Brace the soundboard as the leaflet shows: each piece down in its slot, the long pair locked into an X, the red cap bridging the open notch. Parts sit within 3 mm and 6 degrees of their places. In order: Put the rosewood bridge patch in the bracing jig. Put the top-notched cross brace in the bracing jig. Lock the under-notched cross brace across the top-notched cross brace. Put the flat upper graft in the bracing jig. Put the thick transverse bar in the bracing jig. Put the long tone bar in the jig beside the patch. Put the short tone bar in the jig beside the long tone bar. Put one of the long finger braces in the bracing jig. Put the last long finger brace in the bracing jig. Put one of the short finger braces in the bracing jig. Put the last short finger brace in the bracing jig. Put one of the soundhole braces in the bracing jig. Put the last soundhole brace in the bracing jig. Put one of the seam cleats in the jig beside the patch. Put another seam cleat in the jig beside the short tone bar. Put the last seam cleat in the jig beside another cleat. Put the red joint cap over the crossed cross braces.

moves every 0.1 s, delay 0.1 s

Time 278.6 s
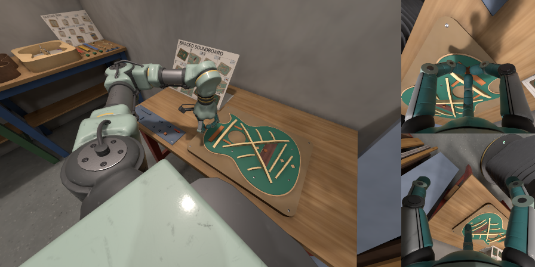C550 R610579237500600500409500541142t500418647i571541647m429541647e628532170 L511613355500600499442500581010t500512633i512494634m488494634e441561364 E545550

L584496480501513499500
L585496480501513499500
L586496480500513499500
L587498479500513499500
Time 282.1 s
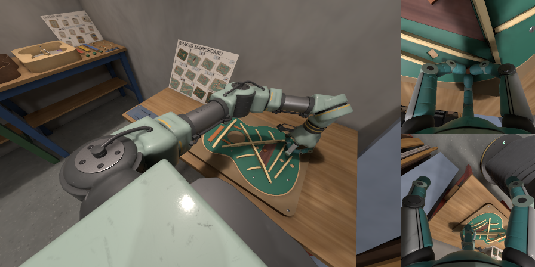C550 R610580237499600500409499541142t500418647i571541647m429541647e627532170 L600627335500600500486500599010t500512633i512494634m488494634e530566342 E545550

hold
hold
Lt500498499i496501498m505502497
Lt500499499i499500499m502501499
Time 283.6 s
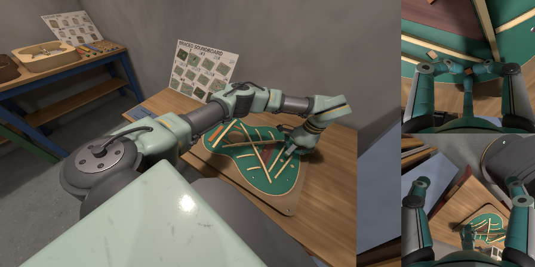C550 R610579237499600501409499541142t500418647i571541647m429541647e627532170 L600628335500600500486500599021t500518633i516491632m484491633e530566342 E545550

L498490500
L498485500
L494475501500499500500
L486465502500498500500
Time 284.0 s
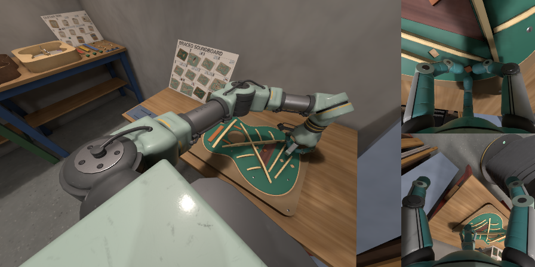C550 R610580237499600500409499541142t500418647i571541647m429541647e627532170 L600625335500600500486500599020t500517633i516491632m485491633e530564342 E545550

L464464505500494500500
L442471508500491500500e453493537
L425482512500488500500
L418491515499487500500
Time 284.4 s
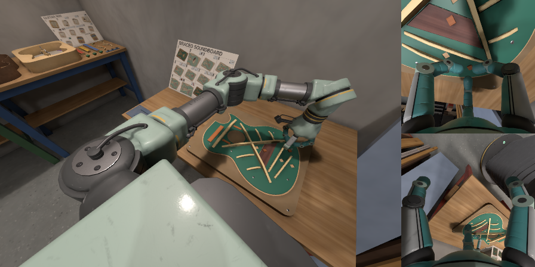C550 R610580237499600501409499541142t500418647i571541647m429541647e627532170 L591615336500600500481500598020t500517633i516491632m485491633e521559350 E545550

L417496517499486501500
L418499517499486501500
L421499517500486501500
L421500517500487501500
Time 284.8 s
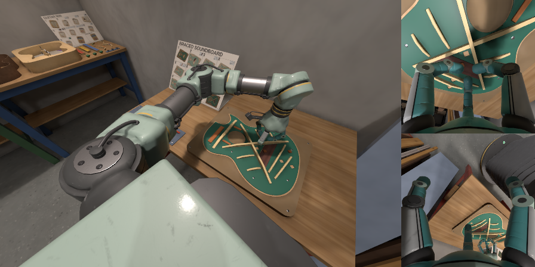C550 R610581237499600500409499541142t500418647i571541647m429541647e627532169 L565614341501600500466500594020t500517633i516491632m485491633e498562362 E545550

L419501517500487501500
L416501517499487501500
L415500514499486501500
L416499512499486500500
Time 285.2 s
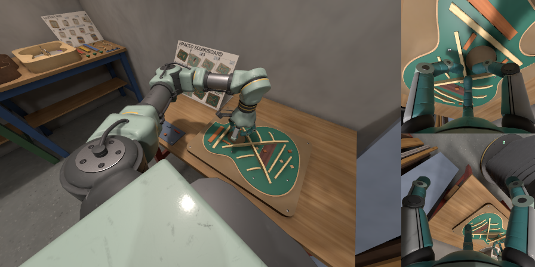C550 R610581237499600501409499541142t500418647i571541647m429541647e627532169 L538614347500600500452500588020t500517633i516491632m485491633e471563367 E545550

L418499512500486500500
L420500513500487501500
L421500515500487501500
L421499516500487501500
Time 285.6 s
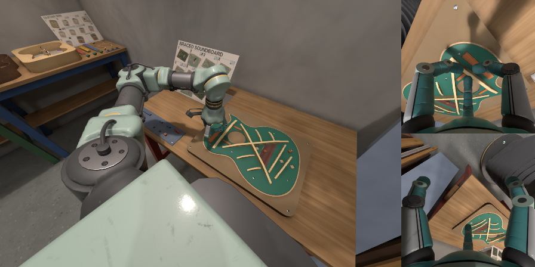C550 R610580237499600501409499541142t500418647i571541647m429541647e628532169 L511614352501600500439501579020t500517633i516491632m485491633e442562364 E545550

L421498518500487500500
L420497519500487500500
L419498519500487501500
L421501517500487501500
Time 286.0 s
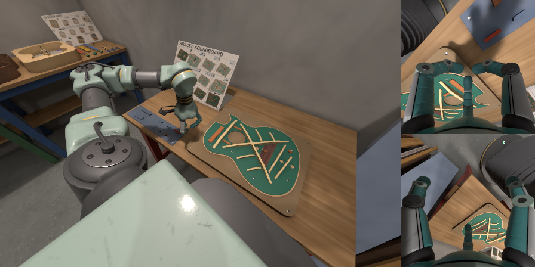C550 R610580237500600500409499541142t500418647i571541647m429541647e628532170 L485614358501600500427501569020t500517633i516491632m485491633e414557351 E545550

L436512512500490501500
L454522507500493500500e472489470
L474524503e487498485
L488518501
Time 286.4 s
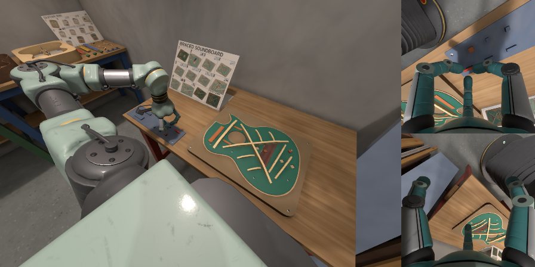C550 R610580237500600500409499541142t500418647i571541647m429541647e628532170 L463618363500600499419501559020t500517633i516491632m485491633e398549336 E545550

L496510499
L498505498
hold
L499500498
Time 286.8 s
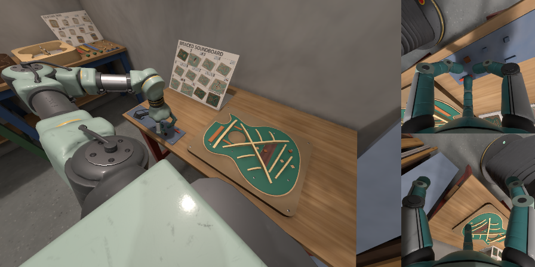C550 R610580237500600500409499541142t500418647i571541647m429541647e628532170 L459622363500600499419501558020t500517633i516491632m485491633e397549334 E545550

hold
hold
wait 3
L501498498
L502498498
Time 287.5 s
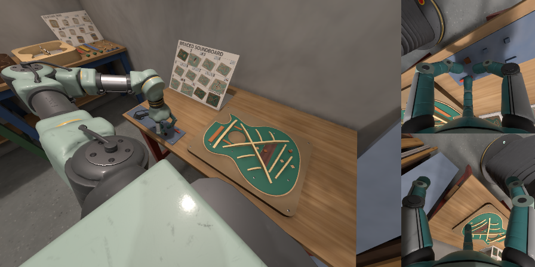C550 R610580237500600500409499541142t500418647i571541647m429541647e628532170 L459623363500600499419501558020t500517633i516491632m485491633e397549334 E545550

hold
hold
hold
L498506498t500504500i503498500m497498500
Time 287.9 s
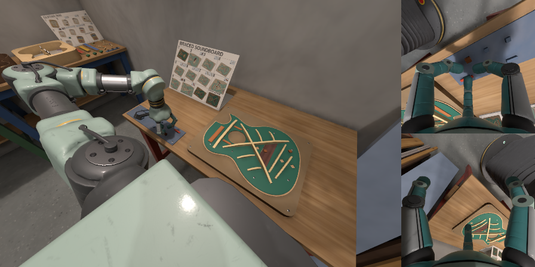C550 R610580237500600500409499541142t500418647i571541647m429541647e628532170 L460623362500600499419501558020t500517633i516491632m485491633e397549334 E545550

L497514497500502500500
L497518497
L498517497
L499512498501501500500
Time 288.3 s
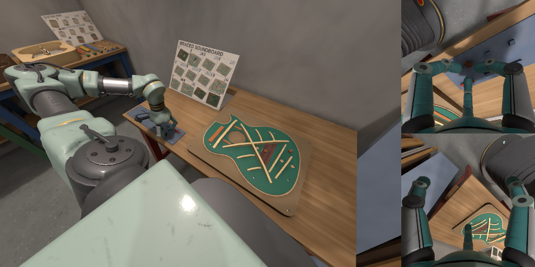C550 R610580237500600500409499541142t500418647i571541647m429541647e628532170 L459627362500600499420501559026t500521633i518490632m482489633e397549334 E545550

L498508498
L498504498
L498502498
L499501498
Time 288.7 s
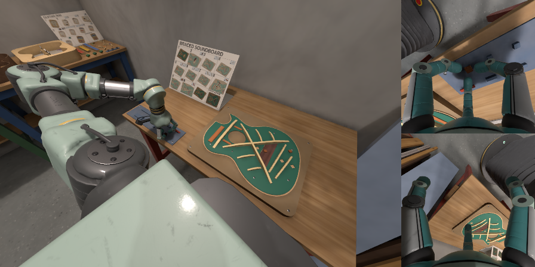C550 R610580237500600500409499541142t500418647i571541647m429541647e628532170 L459630362500600500420500560027t500521633i519489632m482489633e397550335 E545550

hold
L500500499
hold
hold
hold
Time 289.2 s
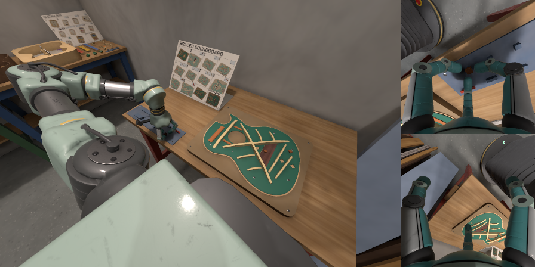C550 R610580237500600500409499541142t500418647i571541647m429541647e628532170 L459631362500600500420500560027t500521633i519489632m482489633e397550335 E545550

Lt500495500i496502500m504502500
Lt500494500m504503500
Li496502500m504503500
Lt500496500i496502500m504503500
Lt500496500i496502500m504502500
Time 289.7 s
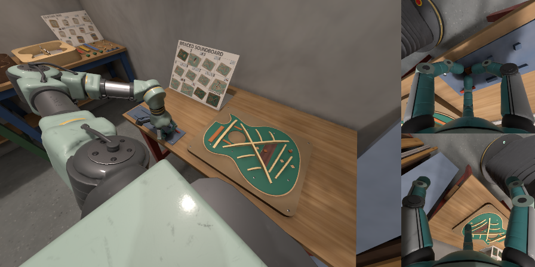C550 R610580237500600500409499541142t500418647i571541647m429541647e628532170 L459631362500600500420500560017t500515633i515491633m486492633e397550335 E545550

Lt500496500i496502500m505502500
Lt500496500i496503500m505502500
Lt500500499i499500499m501501499
Lt500498498i496502497m504502497
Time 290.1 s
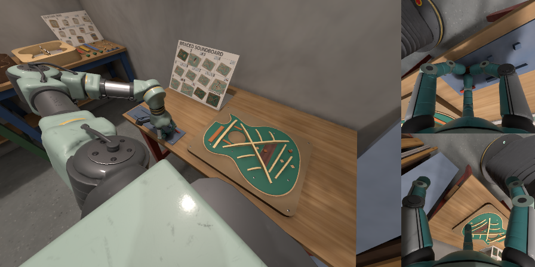C550 R610580237500600500409499541142t500418647i571541647m429541647e628532170 L459631362500600500420500560010t500512633i512493634m489493634e397550335 E545550

Li496502496m504502496
Li496502497
L500497499
L500495499
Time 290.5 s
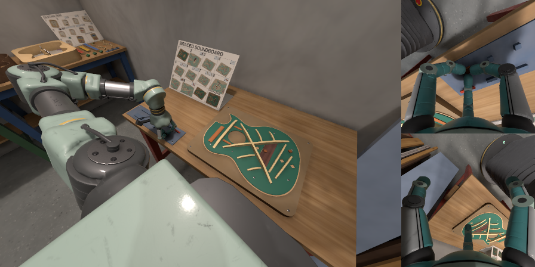C550 R610580237500600500409499541142t500418647i571541647m429541647e628532170 L459631362500600500420500560011t500512633i512493633m488494633e397550335 E545550

L499491499
L499487498
L499484498
L500483498
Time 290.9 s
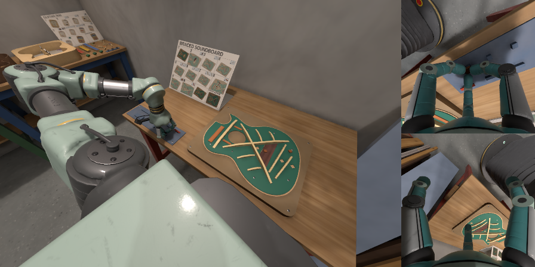C550 R610580237500600500409499541142t500418647i571541647m429541647e628532170 L458628361500600500420500560011t500512633i512493633m488494633e397549334 E545550

L500484499
L500487499
L500491499
L500495499
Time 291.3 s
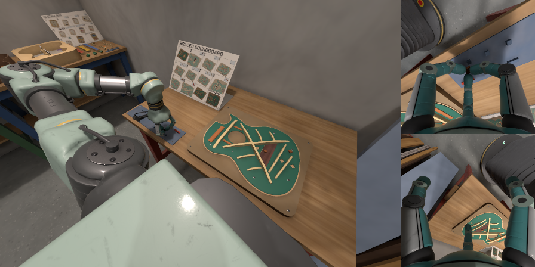C550 R610580237500600500409499541142t500418647i571541647m429541647e628532170 L459624361500600500420500560011t500512633i512493633m488494633e396548333 E545550

hold
hold
hold
L506484497
L516471494500502500500
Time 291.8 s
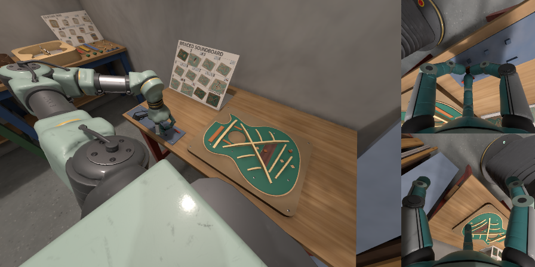C550 R610580237500600500409499541142t500418647i571541647m429541647e628532170 L459623361500600500420500560011t500512633i512493633m488494633e396548333 E545550

L538469487500506500500
L559477481500509500500
L573485477500512500500
L579490477500512500500e569528557
